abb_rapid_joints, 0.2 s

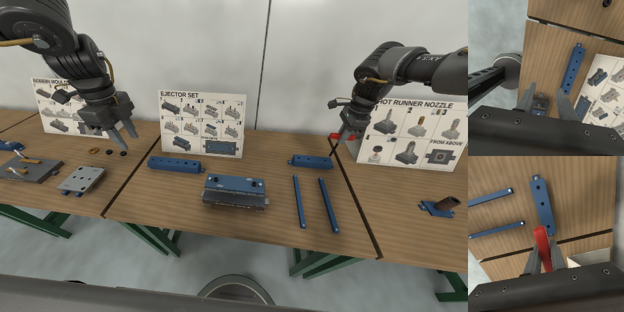R joints 115 24 -137 61 -69 37 -141, 649 -375 177, 0 -1 -100, 100 -8 0, 18. L joints 143 43 -128 115 -76 33 60, 453 344 284, 0 0 -100, 100 -6 0, 40. Torso joints 730. Base. Camera 131 6 577, 69 6 -72, 9 -100 0
T_ROB_R: MoveAbsJ [115.3,23.9,-137.3,61.1,-68.6,36.9,-140.7], vmax, fine, tool0;
T_ROB_R: g_MoveTo 17.6;
T_ROB_L: MoveAbsJ [142.8,43.1,-128.5,114.8,-76.2,33.5,59.7], vmax, fine, tool0;
T_ROB_L: g_MoveTo 39.9;
Set_torso [730.2];
Set_base [0.0,0.0,0.0];

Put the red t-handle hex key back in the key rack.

T_ROB_R: MoveAbsJ [113.8,24.5,-137.1,61.2,-67.2,36.0,-140.7], vmax, fine, tool0;
T_ROB_R: g_MoveTo 0.0;
